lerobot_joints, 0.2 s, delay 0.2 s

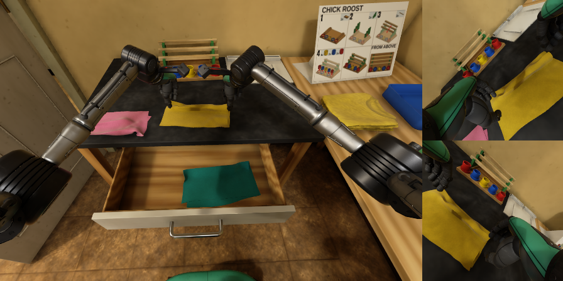R joints 65 22 -53 78 31 -74 41, 655 -94 872, 0 0 -100, 100 3 0, 31, tips 15 24 124, 21 70 125, 4 70 125, -12 70 122, -28 72 109. L joints 62 17 -41 69 32 -70 18, 680 105 869, -1 0 -100, -98 22 1, 31, tips 15 -24 124, 21 -70 126, 4 -70 125, -12 -71 121, -27 -72 110. Torso joints 234. Base. Head -3 42. Camera 142 -4 1280, 64 -4 -76, -5 -100 1
{"right_j1.pos": 64.7, "right_j2.pos": 22.1, "right_j3.pos": -53.4, "right_j4.pos": 77.8, "right_j5.pos": 30.9, "right_j6.pos": -74.2, "right_j7.pos": 40.7, "right_grip.pos": 32, "right_thumb_x.pos": 14.8, "right_thumb_y.pos": 24.0, "right_thumb_z.pos": 124.1, "right_index_x.pos": 21.4, "right_index_y.pos": 69.6, "right_index_z.pos": 125.3, "right_middle_x.pos": 4.2, "right_middle_y.pos": 69.7, "right_middle_z.pos": 125.3, "right_ring_x.pos": -12.3, "right_ring_y.pos": 70.2, "right_ring_z.pos": 121.7, "right_little_x.pos": -27.9, "right_little_y.pos": 72.3, "right_little_z.pos": 109.1, "left_j1.pos": 61.8, "left_j2.pos": 16.7, "left_j3.pos": -41.1, "left_j4.pos": 68.8, "left_j5.pos": 32.3, "left_j6.pos": -70.0, "left_j7.pos": 17.9, "left_grip.pos": 32, "left_thumb_x.pos": 15.1, "left_thumb_y.pos": -24.1, "left_thumb_z.pos": 124.3, "left_index_x.pos": 20.7, "left_index_y.pos": -70.0, "left_index_z.pos": 125.7, "left_middle_x.pos": 3.9, "left_middle_y.pos": -70.4, "left_middle_z.pos": 125.2, "left_ring_x.pos": -12.2, "left_ring_y.pos": -70.7, "left_ring_z.pos": 121.3, "left_little_x.pos": -27.0, "left_little_y.pos": -72.3, "left_little_z.pos": 109.5, "t1.pos": 233.6, "forward.pos": 0.0, "left.pos": 0.0, "turn_left.pos": 0.0, "pan.pos": -3.0, "tilt.pos": 42.0}

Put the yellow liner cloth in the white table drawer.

{"right_j1.pos": 70.4, "right_j2.pos": 11.3, "right_j3.pos": -53.7, "right_j4.pos": 53.5, "right_j5.pos": 30.5, "right_j6.pos": -63.3, "right_j7.pos": 34.1, "right_grip.pos": 32, "right_thumb_x.pos": 14.6, "right_thumb_y.pos": 23.4, "right_thumb_z.pos": 124.1, "right_index_x.pos": 21.4, "right_index_y.pos": 69.5, "right_index_z.pos": 125.3, "right_middle_x.pos": 4.1, "right_middle_y.pos": 69.7, "right_middle_z.pos": 125.4, "right_ring_x.pos": -12.2, "right_ring_y.pos": 70.2, "right_ring_z.pos": 121.7, "right_little_x.pos": -27.8, "right_little_y.pos": 72.0, "right_little_z.pos": 109.1, "left_j1.pos": 72.9, "left_j2.pos": 5.6, "left_j3.pos": -40.3, "left_j4.pos": 35.9, "left_j5.pos": 35.0, "left_j6.pos": -55.3, "left_j7.pos": 5.4, "left_grip.pos": 33, "left_thumb_x.pos": 14.9, "left_thumb_y.pos": -23.9, "left_thumb_z.pos": 124.3, "left_index_x.pos": 20.7, "left_index_y.pos": -70.1, "left_index_z.pos": 125.7, "left_middle_x.pos": 3.8, "left_middle_y.pos": -70.8, "left_middle_z.pos": 125.2, "left_ring_x.pos": -12.2, "left_ring_y.pos": -70.7, "left_ring_z.pos": 121.3, "left_little_x.pos": -27.1, "left_little_y.pos": -72.5, "left_little_z.pos": 109.5, "t1.pos": 233.5, "forward.pos": -0.1, "left.pos": 0.2, "turn_left.pos": 0.0, "pan.pos": -3.0, "tilt.pos": 42.0}
